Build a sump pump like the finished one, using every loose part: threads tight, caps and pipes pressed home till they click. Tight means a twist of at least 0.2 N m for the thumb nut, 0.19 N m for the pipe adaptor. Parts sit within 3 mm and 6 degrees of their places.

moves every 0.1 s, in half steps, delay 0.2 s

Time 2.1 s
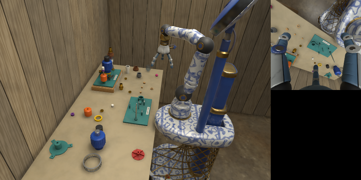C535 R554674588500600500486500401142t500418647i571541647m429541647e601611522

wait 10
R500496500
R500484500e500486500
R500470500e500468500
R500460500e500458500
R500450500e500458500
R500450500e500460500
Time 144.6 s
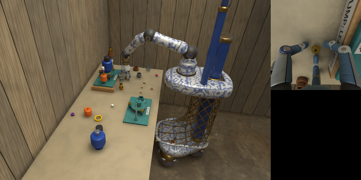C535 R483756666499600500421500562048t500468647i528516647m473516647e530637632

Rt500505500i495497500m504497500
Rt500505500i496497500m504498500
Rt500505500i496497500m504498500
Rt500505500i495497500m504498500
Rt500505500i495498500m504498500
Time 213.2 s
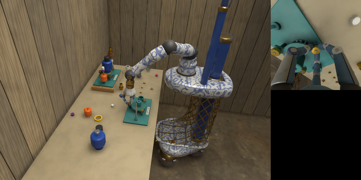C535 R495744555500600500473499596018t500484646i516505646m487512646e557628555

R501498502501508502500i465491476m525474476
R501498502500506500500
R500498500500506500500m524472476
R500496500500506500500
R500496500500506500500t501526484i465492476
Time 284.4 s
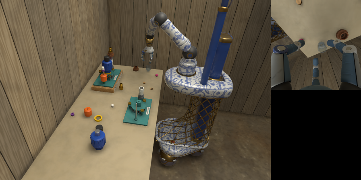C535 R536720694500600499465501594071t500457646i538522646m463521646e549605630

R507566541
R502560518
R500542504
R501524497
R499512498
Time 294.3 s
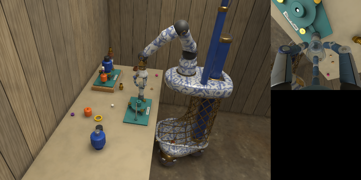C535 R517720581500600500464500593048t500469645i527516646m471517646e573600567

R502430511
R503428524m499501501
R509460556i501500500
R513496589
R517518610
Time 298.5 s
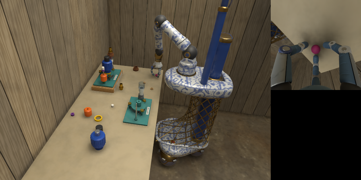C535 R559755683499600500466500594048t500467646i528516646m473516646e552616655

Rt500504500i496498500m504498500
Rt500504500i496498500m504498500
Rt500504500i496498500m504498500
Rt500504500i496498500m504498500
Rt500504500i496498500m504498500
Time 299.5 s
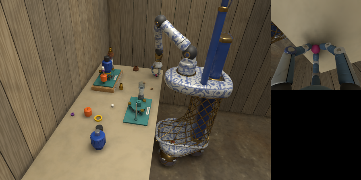C535 R559755683499600500466500594025t500479646i518510647m482511647e552616655

Rt500507496i489494494m510494494
Rt500508496m511494494
hold
Rm510495495
hold
hold
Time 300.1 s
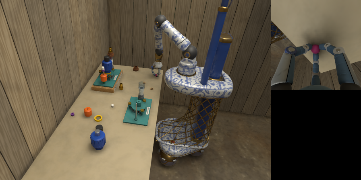C535 R559755683499600500466500594023t500480646i516509646m483509646e552616655

R499472498
R498444497
R493420485
R483408473
R464420447
R445440423
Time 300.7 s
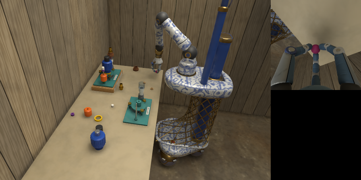C535 R557741681499600500466499594023t500480646i516509646m483509646e553608646

R432450410e499470385
R428452403
R433454403
R440454408
R444454403
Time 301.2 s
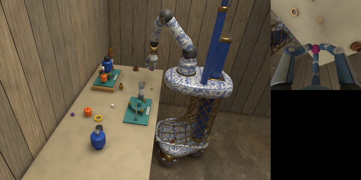C535 R541725659499600501466499594023t500480646i516509646m484509646e555597617

R447454396
R452454393e545488425
R456454391
R464454388
R471454389
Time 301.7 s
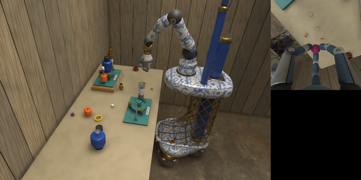C535 R527712632499600501466499594023t500480646i516509646m484509646e566591594

R478454389
R480454388e548496460
R482458388
R483464390
R486480405
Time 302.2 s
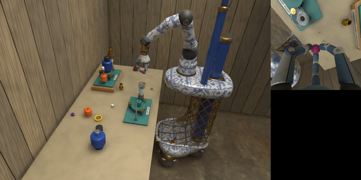C535 R520700601499600501467499594023t500480646i516509646m484509646e581588581

R488500425
R493528455
R497546480i490493495m509495496
R500542496
R501526502
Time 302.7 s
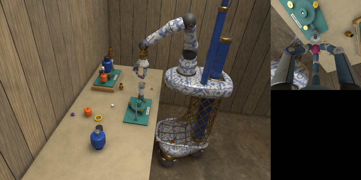C535 R517700581499600501466499594022t500480646i516509646m484509646e585591572

R501516502
R501510502
hold
hold
hold
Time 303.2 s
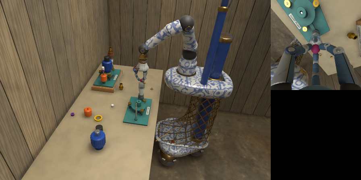C535 R517706581499600500467500594022t500480646i516509646m484509646e581594570

R500508500
R500516500
R501520502e492512486
R501518502e493512488
R500510500e495506496
Re497500499
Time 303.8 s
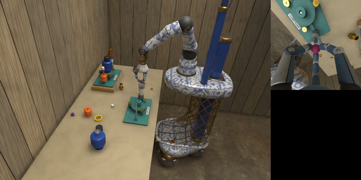C535 R517709581499600500466500594022t500480646i516509646m484509646e580596569

hold
hold
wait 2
Rt500504498i495497497m504498498
R500498500t500499500i499500500m501500500
Ri501500500m499500500
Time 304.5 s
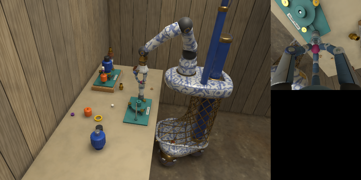C535 R517711581499600500466500594023t500480646i517509646m484509646e579596568

Rt500499500i501501500m499501500
Rt500498500i502501500m498501500
Rt500497500i502501500m498502500
Rt500491500i508505500m492505500
Rt500487500i512508500m488507500
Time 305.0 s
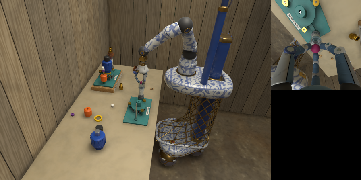C535 R517710581499600500466500594028t500477646i519510647m482510646e579596568

Rt500486500i514509500m486508500
Ri510506500
hold
hold
hold
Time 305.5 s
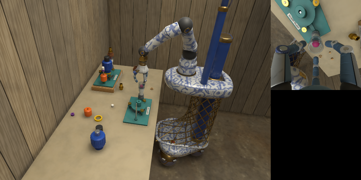C535 R517710581499600500466500594061t500461646i533519647m467519646e579596568

R500498500
R500484500
R499460506
R498452523
R495464545
R491486576
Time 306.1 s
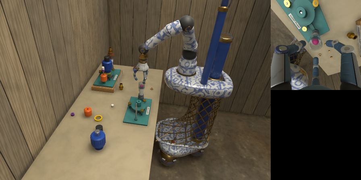C535 R517705582499600500466500594064t500460646i535520647m466520646e581594570

R488508606
R490522620
R489526622e441514534
R488524621
R491522621
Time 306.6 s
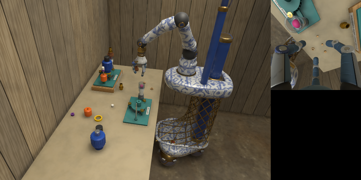C535 R514705607499600499466500594064t500460646i535520647m466520646e575592580

R493524622
R493524622
R492524623
R493526625e441538565
R493528625
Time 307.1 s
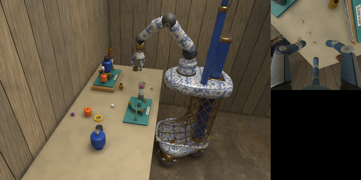C535 R512712641500600499466500594064t500460646i535520647m466520646e558597594

R492528623
R491526621
R489522622
R490524620
R491528621e474560582
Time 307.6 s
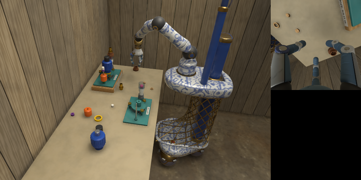C535 R510719675500600499466501594064t500460646i535520647m466520646e543609615

R491530618
R492532616
R494544596
R493566561
R494568528
